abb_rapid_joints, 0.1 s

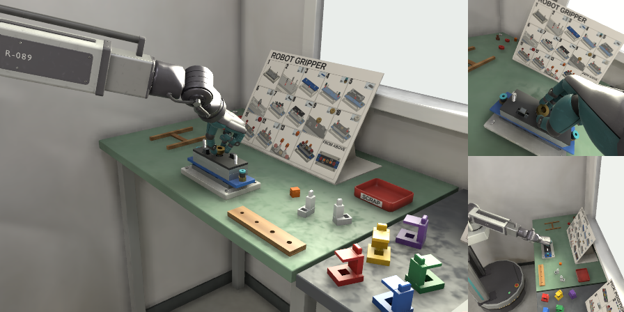R joints 42 75 65 37 -51 -37, 569 -315 92, 9 28 -96, 96 -29 0, 18, tips 14 29 122, 24 63 123, 6 62 123, -8 28 64, -17 31 56. Torso joints 708. Base. Camera -331 -993 529, 76 53 -38, 58 -82 0
MoveAbsJ [41.8,75.2,64.9,36.8,-51.0,-36.5], vmax, fine, tool0;
g_MoveTo 18.0;
Set_thumb [13.9,29.4,122.1];
Set_index [23.6,62.8,122.9];
Set_middle [5.8,62.1,122.6];
Set_ring [-7.7,28.4,64.4];
Set_little [-16.5,30.5,56.0];
Set_torso [708.0];
Set_base [0.0,0.0,0.0];

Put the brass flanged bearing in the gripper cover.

MoveAbsJ [39.3,75.6,52.7,29.5,-46.5,-33.9], vmax, fine, tool0;
g_MoveTo 2.7;
Set_thumb [16.1,40.7,119.0];
Set_index [22.6,56.0,121.9];
Set_middle [5.8,58.0,121.5];
Set_ring [-8.1,28.6,63.6];
Set_little [-15.9,30.6,56.7];
Set_base [0.2,0.1,0.0];
